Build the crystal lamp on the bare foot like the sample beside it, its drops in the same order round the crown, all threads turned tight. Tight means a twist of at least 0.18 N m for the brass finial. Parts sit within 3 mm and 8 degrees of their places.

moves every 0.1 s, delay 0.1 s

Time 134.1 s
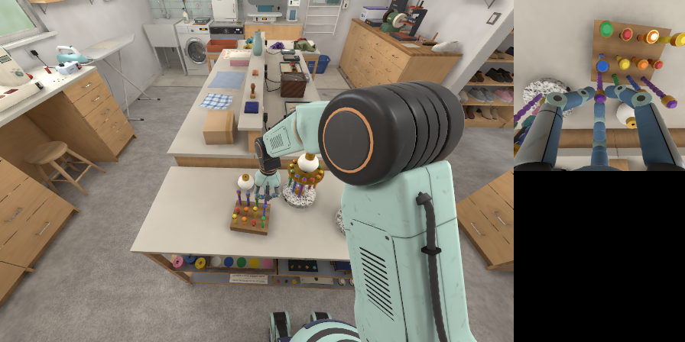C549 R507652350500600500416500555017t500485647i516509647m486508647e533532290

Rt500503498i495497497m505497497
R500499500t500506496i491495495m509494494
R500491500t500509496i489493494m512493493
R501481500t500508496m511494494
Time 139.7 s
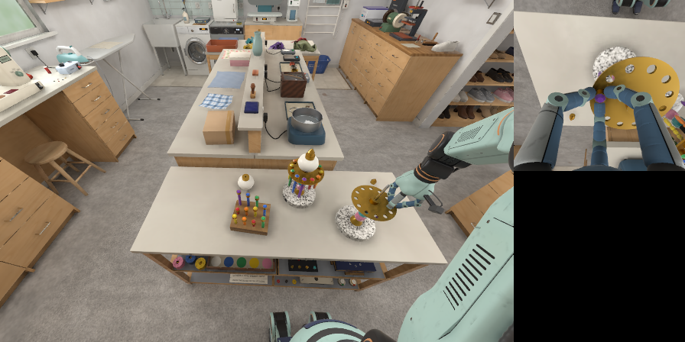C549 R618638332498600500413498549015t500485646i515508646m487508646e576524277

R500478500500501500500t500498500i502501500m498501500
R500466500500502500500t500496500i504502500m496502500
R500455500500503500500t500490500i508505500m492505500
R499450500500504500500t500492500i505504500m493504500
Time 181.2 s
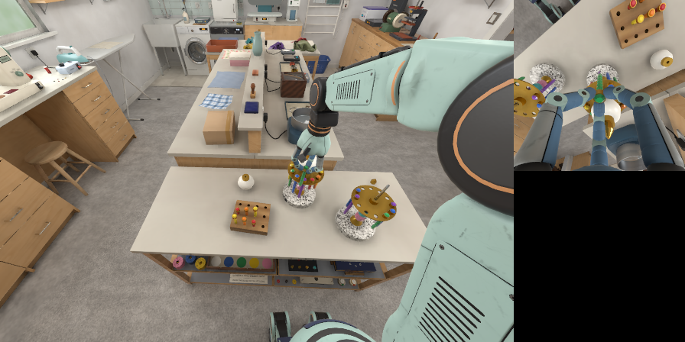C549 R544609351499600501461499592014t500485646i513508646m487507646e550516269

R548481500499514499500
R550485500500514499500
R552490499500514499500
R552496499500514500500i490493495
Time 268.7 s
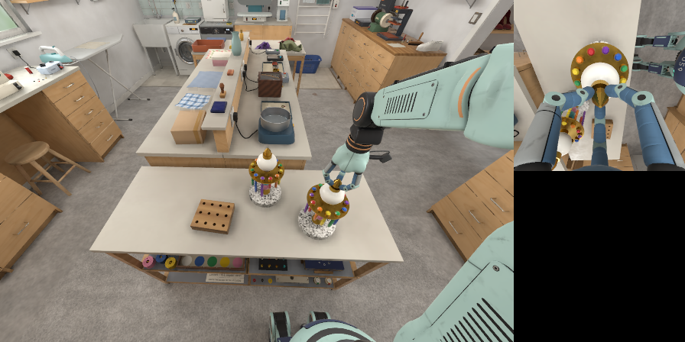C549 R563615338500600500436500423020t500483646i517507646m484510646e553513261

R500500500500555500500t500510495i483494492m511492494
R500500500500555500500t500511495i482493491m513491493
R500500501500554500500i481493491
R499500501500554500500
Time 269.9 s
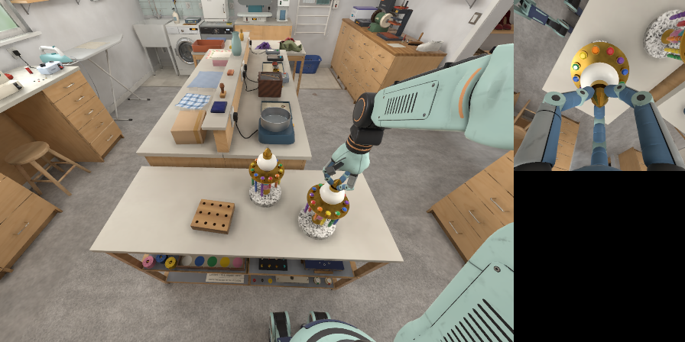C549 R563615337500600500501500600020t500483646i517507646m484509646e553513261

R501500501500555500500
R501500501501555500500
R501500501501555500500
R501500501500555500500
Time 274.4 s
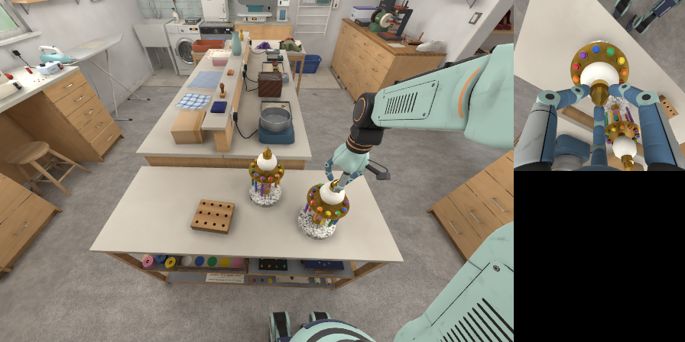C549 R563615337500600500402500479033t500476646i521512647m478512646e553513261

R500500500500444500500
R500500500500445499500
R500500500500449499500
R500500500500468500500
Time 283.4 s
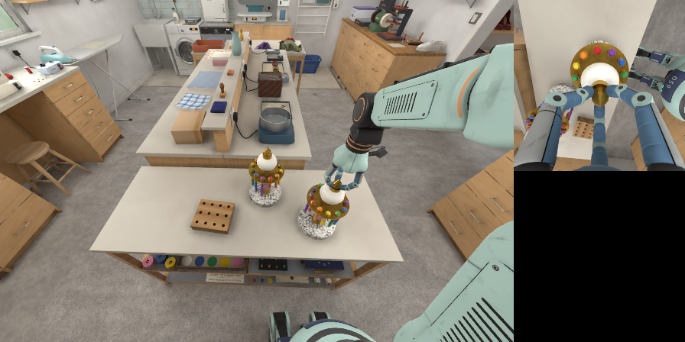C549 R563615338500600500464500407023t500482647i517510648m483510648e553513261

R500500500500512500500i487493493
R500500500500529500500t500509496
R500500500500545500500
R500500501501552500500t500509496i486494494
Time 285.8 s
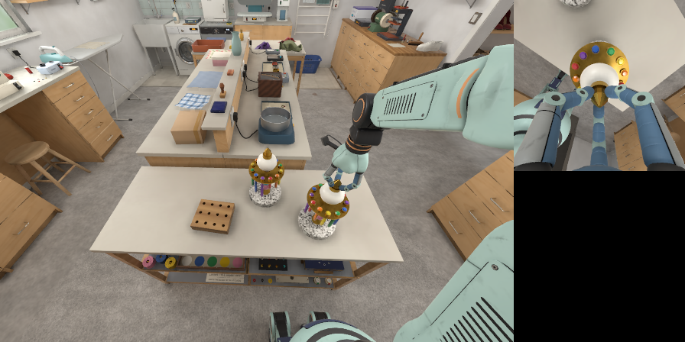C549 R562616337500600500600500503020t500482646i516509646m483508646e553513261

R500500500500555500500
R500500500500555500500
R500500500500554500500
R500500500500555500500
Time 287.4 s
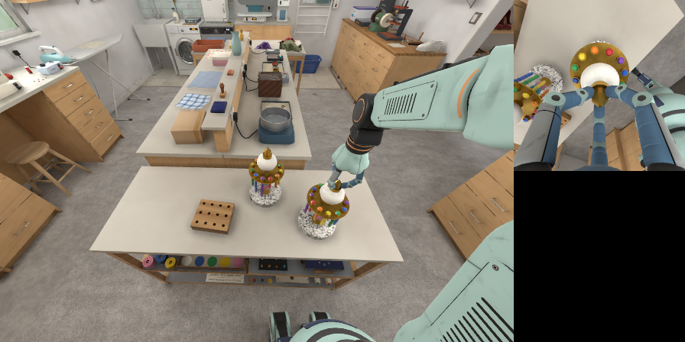C549 R563616338500600500508500400020t500483646i516509646m484509647e553513261

R500498500500493500500t500499500i499500500m501500500
R500498500500475499500t500498500i502501500m498501500
R500498500500455499500t500496500i504502500m497502500
R501499500500446500500t500496500m497502500
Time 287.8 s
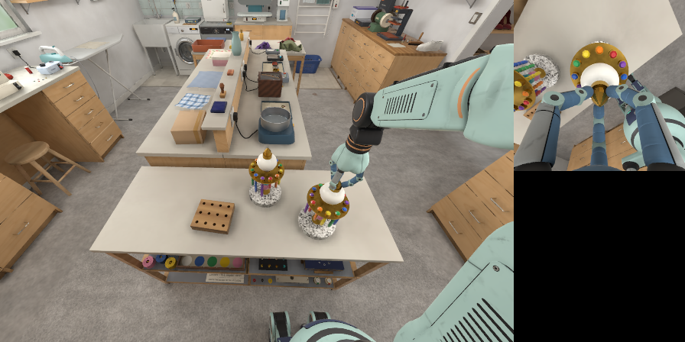C549 R563615338500600500544500410026t500480646i518511647m481510647e553513261

R501500500500444500500m498502500
R500500500500444500500t500498500
R500500499499444500500t500498500
R500500500499444500500
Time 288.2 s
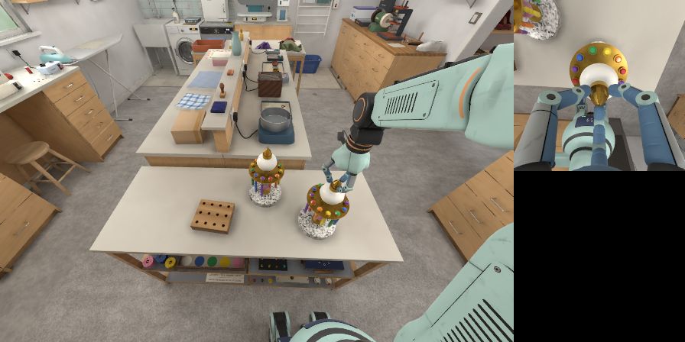C549 R563615338500600500593500462031t500477646i520512647m479512647e553513261

R500500500500444500500i501500500
R500500500500444500500
R500500500500444500500
R500500500500444500500
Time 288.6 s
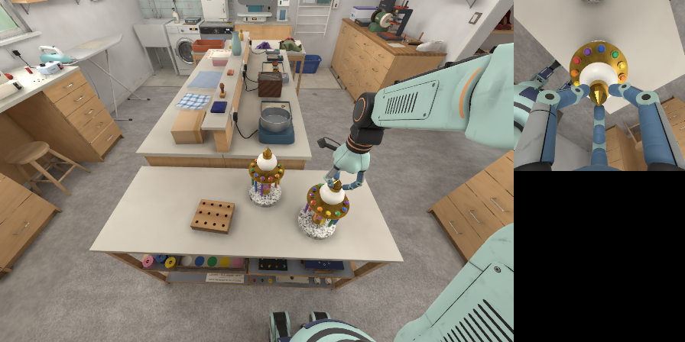C549 R563615338500600500585500553032t500476646i521512647m479512647e553513261

R500500500499444500500
R500500500499444500500
R500500500500444500500
R500500500500444500500
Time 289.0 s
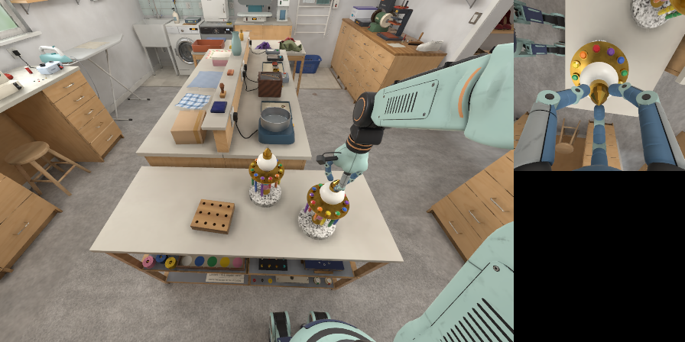C549 R563615337500600500527500596032t500476646i521512647m479512647e553513261

R500500500500444500500
R500500500500444500500
R500500500500444500500
R500500500500444499500
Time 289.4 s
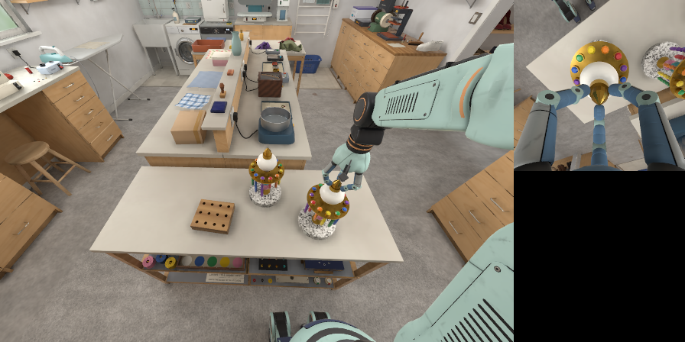C549 R563615337500600500446500584032t500476646i521512647m479512647e553513261

R500500500500444499500
R500500500499444500500
R500500500499444500500
R500500500500444500500
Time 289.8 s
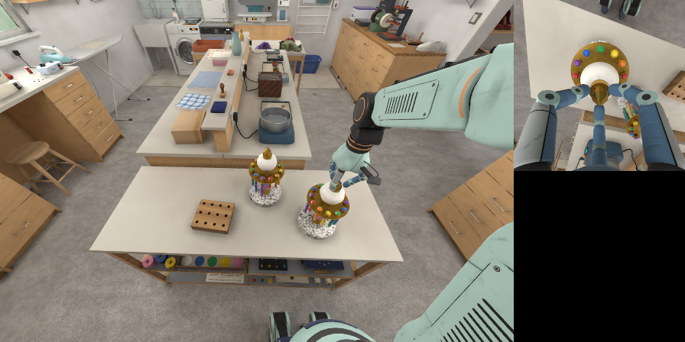C549 R563615337500600500400500506032t500476646i521512647m479512647e553513261

R500500500500448500500
R500500500500467500500
hold
R500500500500498500500
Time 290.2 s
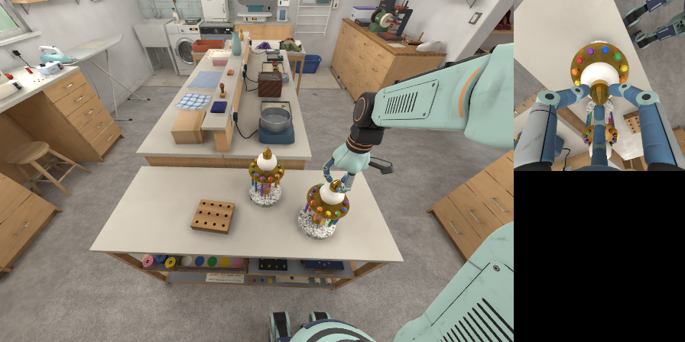C549 R563615337500600500410500457032t500476646i521512647m479512647e553513261

hold
hold
R500500500500501500500t500504500i495498500m505497500
hold
R500500500500501500500t500504501i495498500m505497500
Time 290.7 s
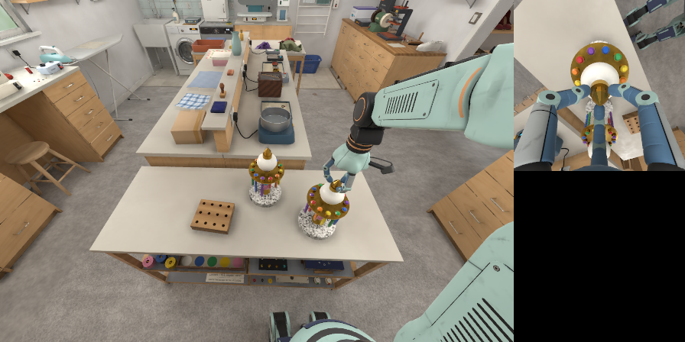C549 R563615337500600500409500457026t500478646i518511647m482510647e553513261

R500500501500502500500t500504500i495497499m506497499
R500500501500502500500t500505500i500500499m501500499
R500500501500503500500t500506500i500500499
R500500500500506500500t500504498i493496497m507496497
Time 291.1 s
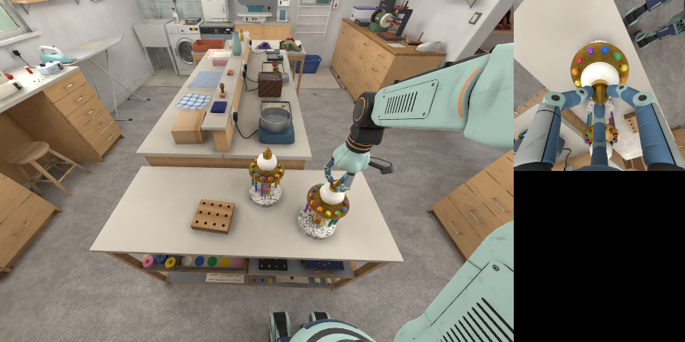C549 R563615338500600500408500460023t500482647i519510647m483510647e553513261

R500500500500512500500t500510495i482490492m517490492
R499500500500527500500t500516490i474486485m524485485
R500500500500542500500t500518490i473486484m525485484
R500500500500549500500
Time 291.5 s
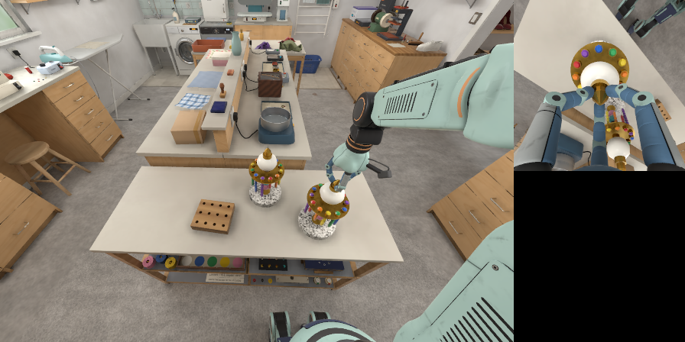C549 R563615338500600500400500499019t500483646i517509647m486508646e553513261

R500500500500550500500i474487484m524487485
R500500500500551500500
R500500500500551500500
R500500500500551500500
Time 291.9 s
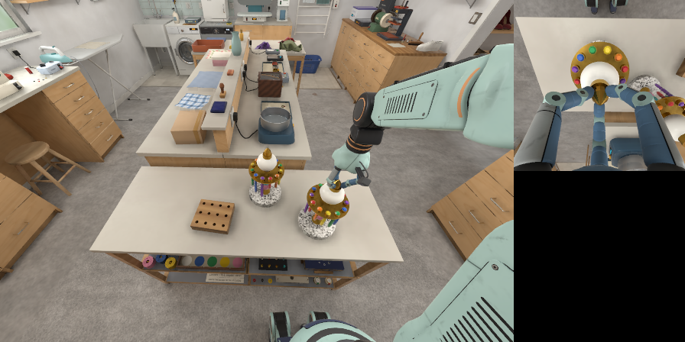C549 R563615338500600500426500567019t500483646i517509646m486508646e553513261

R500501500500551500500
R499501500500550500500
R499501500500550500500
R499501501500551500500
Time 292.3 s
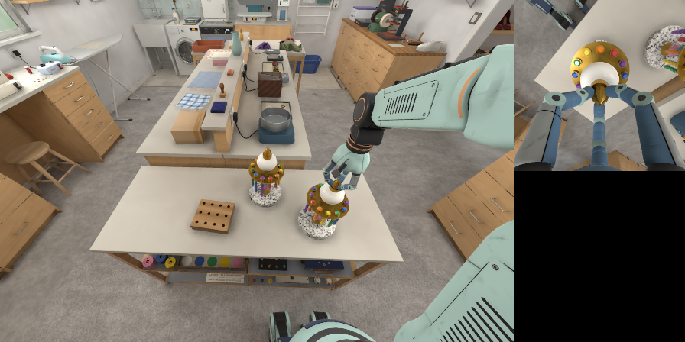C549 R563615337500600500484500599019t500483646i517509646m486508646e553513261

R499501501500551500500
R499501501500551500500
R499501501500547500500
R499501501500530500500
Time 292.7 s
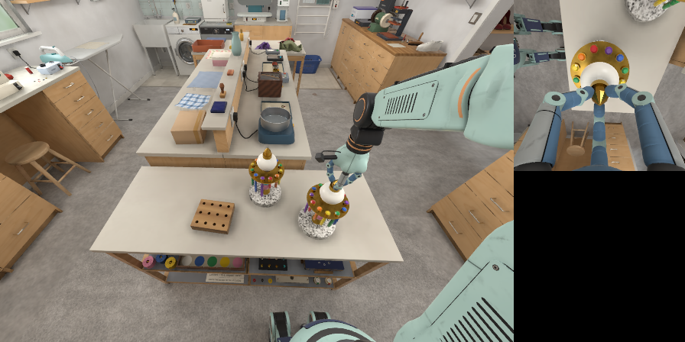C549 R563615337499600500555501583019t500482646i517508646m486508646e553513261

Rt500519490i474489485m523487485
R499501502501502500500
hold
hold
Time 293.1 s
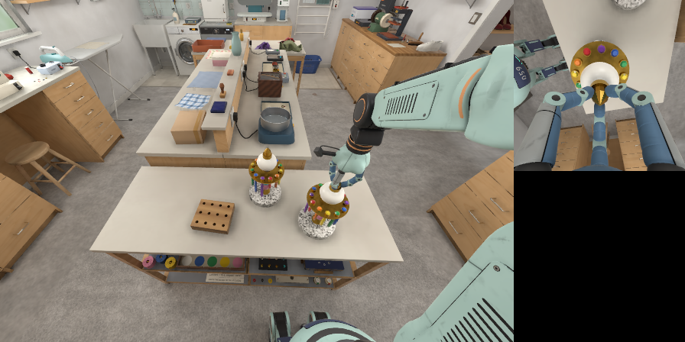C549 R563615337500600500569500572019t500483646i517508646m486509646e553513261

R500501502500507500500
R499501502500515500500
R499501502500518500500
R500501502500517500500
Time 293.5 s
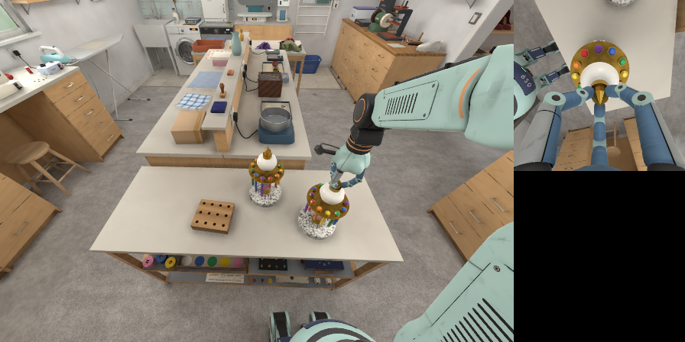C549 R563615337500600500579500561019t500483646i517508646m486509646e553513261

R500501502500511500500
Ri473491485
hold
Rm522485486
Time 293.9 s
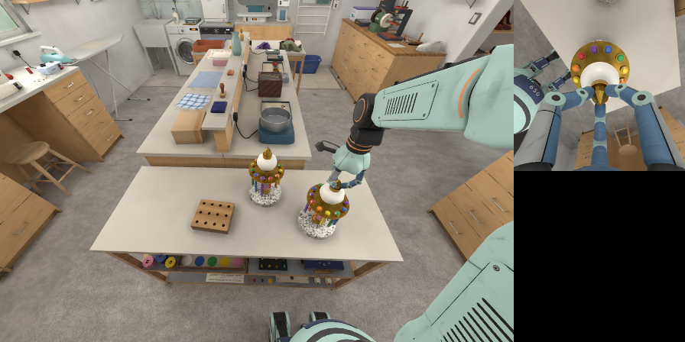C549 R563615337500600500586501551019t500483646i518508646m486509646e553513261

R500501502501501500500
R500501502501507500500
R500501502500512500500i472492484m522484485
R500501502500509500500
hold
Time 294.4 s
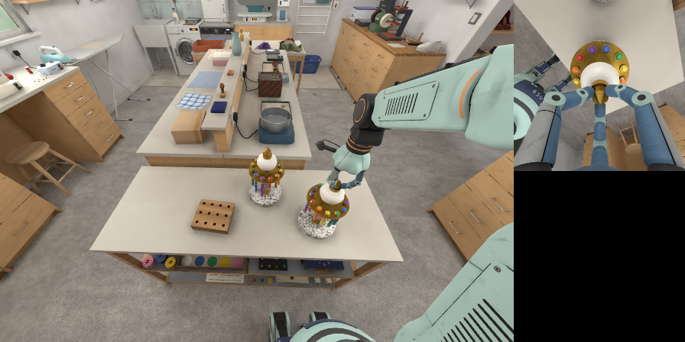C549 R563615337500600500591500542019t500483646i517508646m486509646e553513261

hold
R500501502500507500500
R500501502500513500500
R500501502500509500500
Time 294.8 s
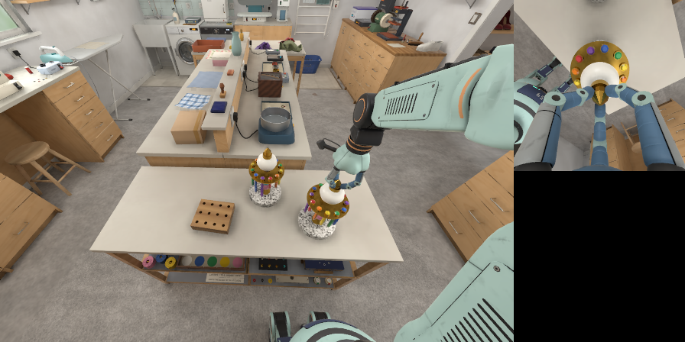C549 R563615337500600500593500536019t500483646i517508646m486509646e553513261

Rt501519489i472493484m521483485
R500501502501501500500
hold
hold
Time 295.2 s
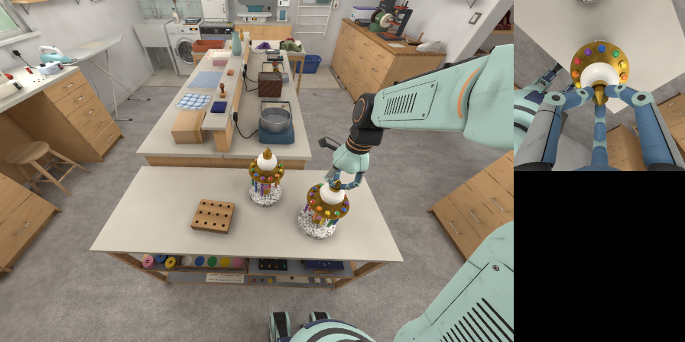C549 R562616337500600500596500528019t500483646i517508646m486510647e553513261

R501498502500500500500t501514493i480492490m517487490
R501493502t500505498i492498497m506495497
R501482501t500499500i501501500m499500500
R500470499t500498500i503502500m498501500
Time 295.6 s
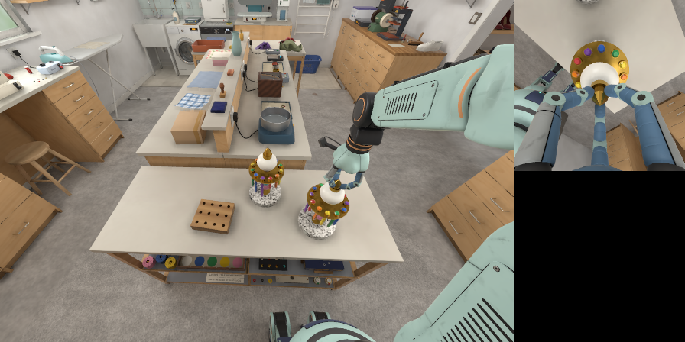C549 R562614337500600500596500528020t500482646i516508646m484510647e553513259

R499468491t500492500i508504501m492505500
R498472481t500481501i517510501m483510500
R497479468t500483501m484509500
R496487458t500488500i510507500m489506500
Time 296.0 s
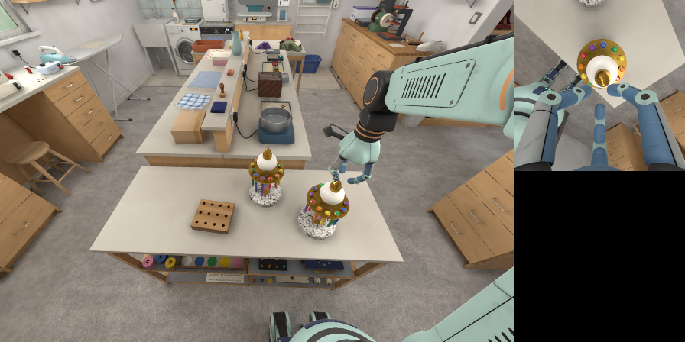C549 R562602333500600500596500528035t500475646i523511646m479513647e552511252

R495491455t500495500
R495492459i501502500m498500500
R497494470
R498497481
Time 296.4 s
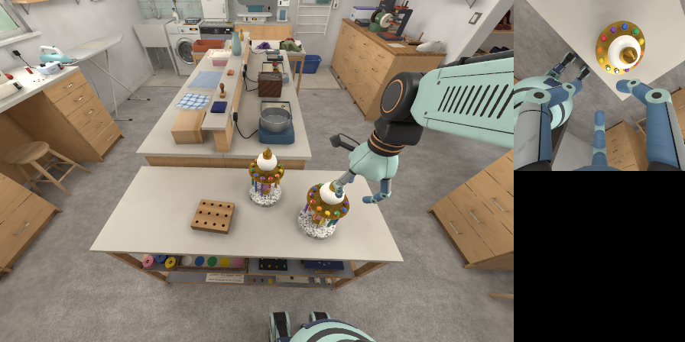C549 R560597315500600501596500528059t500462647i533518647m468519647e550508233

R499499491
hold
hold
hold
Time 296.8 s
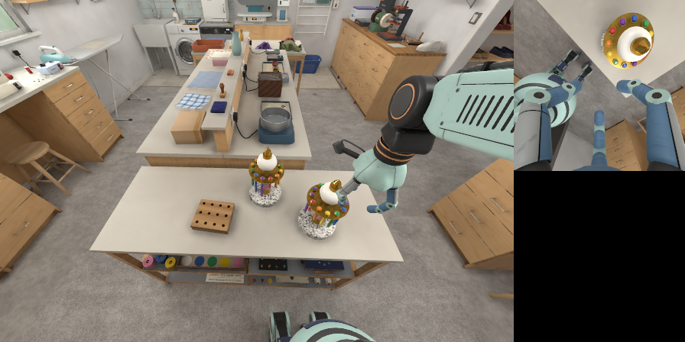C549 R560596310500600500596500528059t500462647i532519647m468519647e549508228

hold
hold
hold
hold
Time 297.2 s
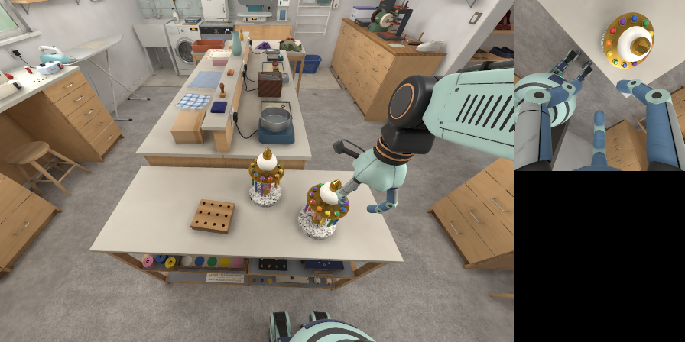C549 R560597310500600500596500528059t500462647i532519647m468519647e549508228

hold
hold
hold
hold
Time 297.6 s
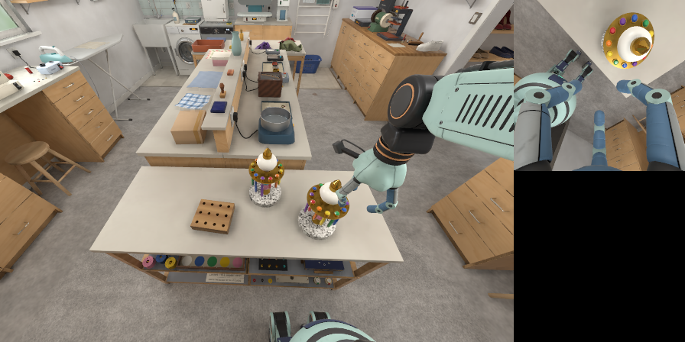C549 R560597310500600500596500528059t500462647i532519647m468519647e549508228

done
